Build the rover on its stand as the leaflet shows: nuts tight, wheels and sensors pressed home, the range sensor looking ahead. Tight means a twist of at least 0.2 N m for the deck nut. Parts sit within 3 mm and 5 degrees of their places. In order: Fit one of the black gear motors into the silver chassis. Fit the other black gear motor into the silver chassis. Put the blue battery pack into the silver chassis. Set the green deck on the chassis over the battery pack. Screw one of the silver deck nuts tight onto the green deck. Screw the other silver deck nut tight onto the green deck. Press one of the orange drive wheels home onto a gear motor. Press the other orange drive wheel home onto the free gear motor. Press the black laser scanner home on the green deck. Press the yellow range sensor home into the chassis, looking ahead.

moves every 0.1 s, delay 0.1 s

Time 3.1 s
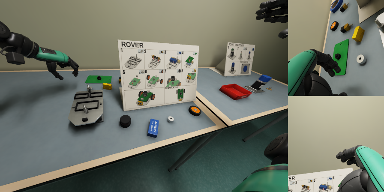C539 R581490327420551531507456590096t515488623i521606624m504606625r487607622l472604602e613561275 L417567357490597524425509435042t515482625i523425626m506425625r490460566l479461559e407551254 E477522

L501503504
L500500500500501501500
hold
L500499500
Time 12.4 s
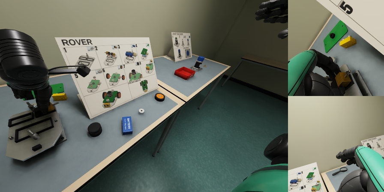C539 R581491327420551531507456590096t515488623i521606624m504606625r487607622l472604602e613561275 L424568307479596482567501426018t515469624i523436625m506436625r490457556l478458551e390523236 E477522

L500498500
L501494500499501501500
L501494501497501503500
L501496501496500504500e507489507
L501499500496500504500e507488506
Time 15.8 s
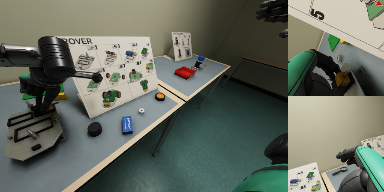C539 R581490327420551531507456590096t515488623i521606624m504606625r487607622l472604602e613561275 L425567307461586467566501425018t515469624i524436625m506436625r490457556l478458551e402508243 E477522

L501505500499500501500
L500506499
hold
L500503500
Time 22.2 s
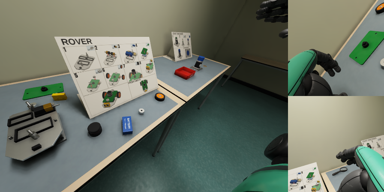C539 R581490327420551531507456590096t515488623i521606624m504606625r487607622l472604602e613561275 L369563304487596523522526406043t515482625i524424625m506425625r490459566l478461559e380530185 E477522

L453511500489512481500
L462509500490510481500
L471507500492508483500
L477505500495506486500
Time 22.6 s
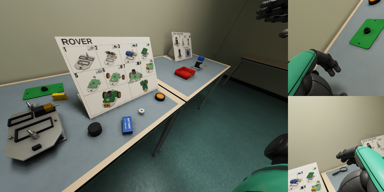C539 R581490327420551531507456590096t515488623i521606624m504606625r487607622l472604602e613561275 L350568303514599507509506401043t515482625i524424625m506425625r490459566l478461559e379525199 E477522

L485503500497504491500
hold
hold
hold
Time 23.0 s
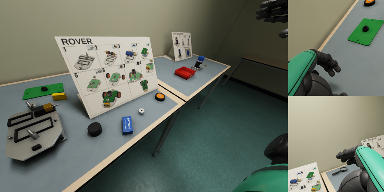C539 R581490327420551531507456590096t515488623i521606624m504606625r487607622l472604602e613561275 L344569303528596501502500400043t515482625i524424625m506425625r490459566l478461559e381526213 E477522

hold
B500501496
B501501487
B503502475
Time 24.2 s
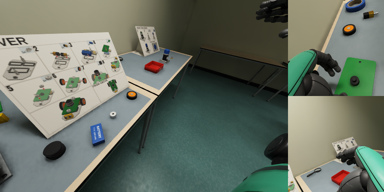C539 R581490327420551531507456590096t515488623i521606624m504606625r487607622l472604602e613561275 L344569303528596501503500400043t515482625i524424625m506425625r490459566l478461559e381526213 E477522

B509507420
B508507425
B508507432
B507506440
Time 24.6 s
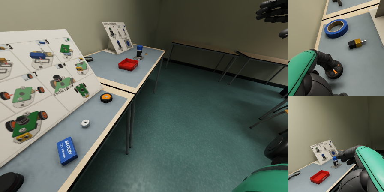C539 R581490327420551531507456590096t515488623i521606624m504606625r487607622l472604602e613561275 L344569303528596501503500400043t515482625i524424625m506425625r490459566l478461559e381526212 E477522

B506504450
B504503461
B502503473
B501502486
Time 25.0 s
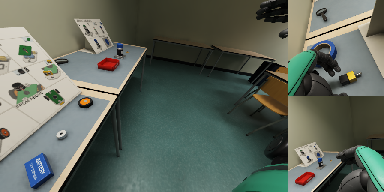C539 R581490327420551531507456590096t515488623i521606624m504606625r487607622l472604602e613561275 L344569303528596501503500400043t515482625i524424625m506425625r490459566l478461559e381526212 E477522

hold
hold
hold
hold
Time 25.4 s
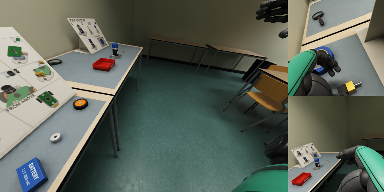C539 R581490327420551531507456590096t515488623i521606624m504606625r487607622l472604602e613561275 L344569303528596501503500400043t515482625i524424625m506425625r490459566l478461559e381526213 E477522

hold
L500500500
hold
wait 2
E509498
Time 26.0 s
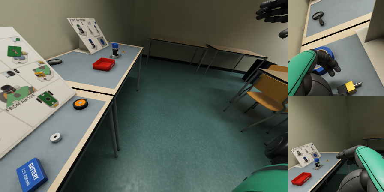C539 R581490327420551531507456590096t515488623i521606624m504606625r487607622l472604602e613561275 L344569303528596501503500400043t515482625i524424625m506425625r490459566l478461559e381526213 E477522

E531495
E563490
E596485
E625480
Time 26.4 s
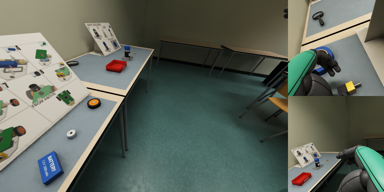C539 R594491315425551542519456588096t515488623i521606624m504606625r487607622l472604602e619561258 L356569323527596497489500401043t515482625i524424625m506425625r490459566l478461559e380526229 E486521

E647477
E659475
E661475
E651476
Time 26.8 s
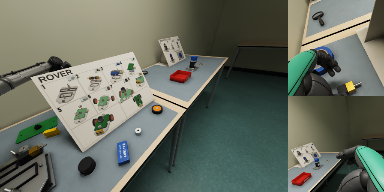C533 R627493249460551576563456564096t515488623i521606624m504606625r487607622l472604602e617563188 L431572385521596483437500422043t515482625i524424625m506425625r490459566l478461559e400528293 E520515

E632479
E603483
E568489
hold
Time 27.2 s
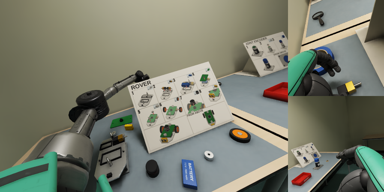C522 R620497181504551586587456522096t515488623i521606624m504606625r487607622l472604602e580567134 L521576398510596474406500465043t515482625i524424625m506425625r490459566l478461559e447532334 E551510

hold
hold
hold
hold
hold
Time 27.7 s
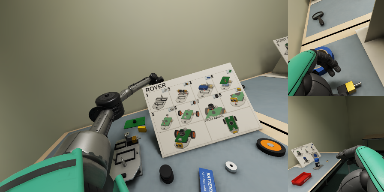C520 R615498171511551585589456515096t515488623i521606624m504606625r487607622l472604602e572568127 L535576395507596473404500473043t515482625i524424625m506425625r490459566l478461559e456533338 E556510

L501500499
L507500497500501500500
L514499495500502500500
L518499494500503500500
L517500494
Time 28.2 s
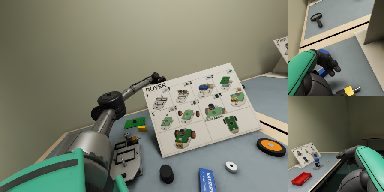C520 R615498171511551585589456515096t515488623i521606624m504606625r487607622l472604602e572568127 L539576394507596473403500475043t515482625i524424625m506425625r490459566l478461559e458533338 E556510

L510500496500501500500
hold
hold
hold
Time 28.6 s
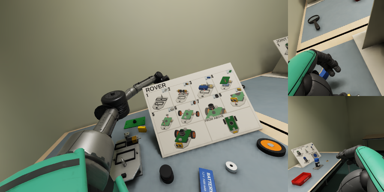C520 R615498171511551585589456515096t515488623i521606624m504606625r487607622l472604602e572568127 L542576392506596473403500477043t515482625i524424625m506425625r490459566l478461559e462533338 E556510

hold
L492506505500498500500t500498500
L483514509500495500500t500494499i500503500m500502500r500500499
L482521509500494500500t500497500i500502500
L487524505500496500500t500498500
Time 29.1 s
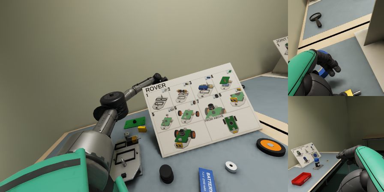C520 R615498171511551585589456515096t515488623i521606624m504606625r487607622l472604602e571568127 L539579395507596473404500474040t515480624i524425625m506425625r490459566l478461559e459534339 E556510

L494522501500498500500t500494499i499503499m500503499r500500499l501500499
L499518499t500499500i500501500m501501500r500500501l501500500
L501510498t500496499i500503500m500502500r500500499l500500499
Lt500503501i500500501m500500501r500500501l500500501
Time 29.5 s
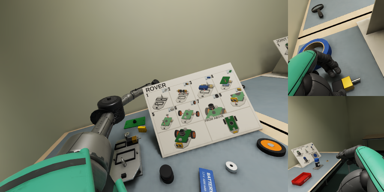C520 R615498171511551585589456515096t515488623i521606624m504606625r487607622l472604602e572568127 L536588396508596474405500470032t515475624i523428625m506428625r490460566l479461559e456538339 E556510

hold
Li500499500
Lt500501500
hold
L499493501t500504500i500497500m500497500
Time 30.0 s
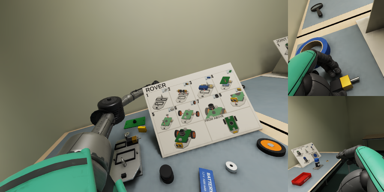C520 R615498171511551585589456515096t515488623i521606624m504606625r487607622l472604602e572568127 L536589395508596474405500470035t515478625i524428625m506428626r490460566l479461560e455538339 E556510

L498481503e502491499
L498471504
L499468504i500499500
L499476503
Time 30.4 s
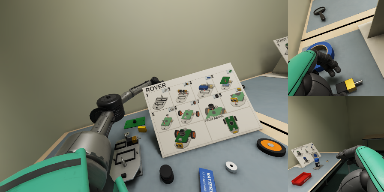C520 R615498171511551585589456515096t515488623i521606624m504606625r487607622l472604602e572568127 L536581397508596474405500470041t515482625i524425625m506425626r490460566l479461560e456535339 E556510

L499488502
hold
hold
hold
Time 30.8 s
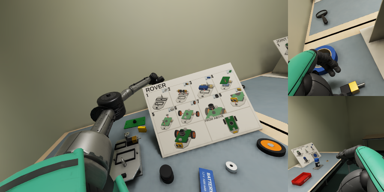C520 R615498171511551585589456515096t515488623i521606624m504606625r487607622l472604602e572568127 L535576397508596474405500470042t515482625i524425625m506425626r490460566l479461560e458533338 E556510

L500508497500503500500t500497500i500501500m500501500
L500517494500506500500t500493499i500503500m500504499r500500498l500500499
L500524493500505500500t500497500i500502500m500503500r500500499l500499500
L500524495500503500500t500497500i500502500m500502500
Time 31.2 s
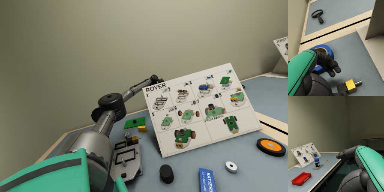C520 R615498171511551585589456515096t515488623i521606624m504606625r487607622l472604602e572568127 L535581396507596473403500475035t515478624i524427625m506427625r490460565l479461559e458535339 E556510

L500520496t500501500r500500501l500500501
L501515497
L500508498
hold
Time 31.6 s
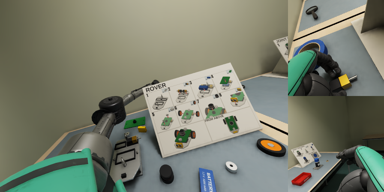C520 R615498171511551585589456515096t515488623i521606624m504606625r487607622l472604602e572568127 L536589394506596473403500476035t515478624i524428625m506428625r490460566l479461560e457538339 E556510

Ll500500499
L500500500
Lt500497500i500503500m500503500
Lt500492500i500509500m500509500
Lt500488500i500512500m500512500
Lt500496499i500502499m500502499r500500499
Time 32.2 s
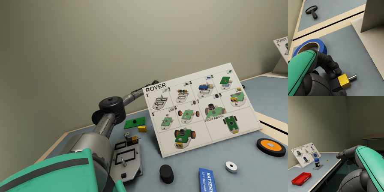C520 R615498171511551585589456515096t515488623i521606624m504606625r487607622l472604602e572568127 L535589394506596473403500476028t515475624i524432626m506432626r490460566l478461559e456538339 E556510

Lt501493498i499502499m500502498r500500497l501500498
Lt501489496i499503498m500503497
Lt501491498r500500497l501499497
L500499500500499499500i500505499m500505499r500500497
